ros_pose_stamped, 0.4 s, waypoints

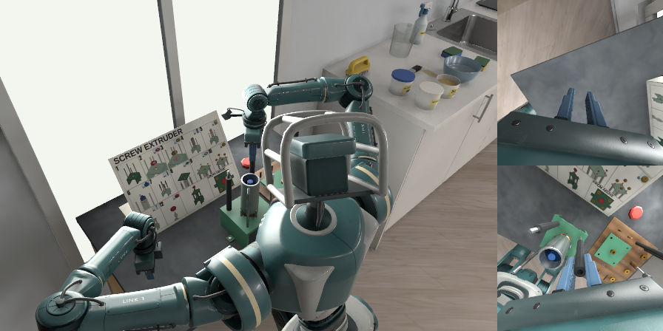R 397 -147 268, 0 0 -100, 71 -71 0, 17. L 352 271 84, 1 -1 -100, 84 -54 1, 22. Base. Camera -301 483 1090, 55 -49 -68, -65 -76 2
right_pose: {position: {x: 0.3971, y: -0.1467, z: 0.2685}, orientation: {x: -0.924, y: -0.383, z: -0.001, w: 0.002}}
right_gripper: {position: 0.0173}
left_pose: {position: {x: 0.3521, y: 0.2706, z: 0.0840}, orientation: {x: 0.879, y: 0.478, z: 0.003, w: 0.005}}
left_gripper: {position: 0.0218}
base: {forward: 0.0000, left: 0.0000, turn_left: 0.000}

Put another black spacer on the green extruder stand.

right_pose: {position: {x: 0.3971, y: -0.1467, z: 0.2085}, orientation: {x: -0.924, y: -0.383, z: 0.002, w: -0.001}}
right_gripper: {position: 0.0000}
left_pose: {position: {x: 0.3512, y: 0.2702, z: 0.0851}, orientation: {x: 0.879, y: 0.478, z: 0.003, w: 0.005}}
base: {forward: -0.0001, left: -0.0004, turn_left: 0.000}
